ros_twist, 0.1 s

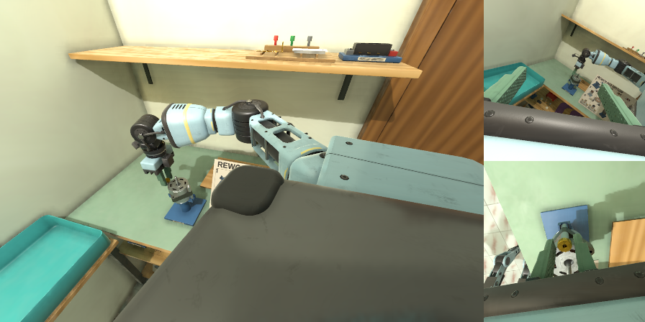R 554 -344 174, 0 0 -100, 31 -95 0, 28. L 274 349 470, 62 -78 -7, -75 -62 21, 110. Base. Head -61 39. Camera 84 -75 632, 38 -68 -63, -87 -49 0

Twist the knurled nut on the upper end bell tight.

right_twist: {linear: {x: 0.000, y: 0.000, z: 0.000}, angular: {x: 0.00, y: 0.00, z: 2.23}}
right_gripper: {position: 0.028}
left_twist: {linear: {x: 0.000, y: 0.000, z: 0.000}, angular: {x: 0.00, y: 0.00, z: 0.00}}
left_gripper: {position: 0.110}
cmd_vel: {linear: {x: 0.000, y: 0.000}, angular: {z: 0.00}}
head: {pan: 0.00, tilt: 0.00}
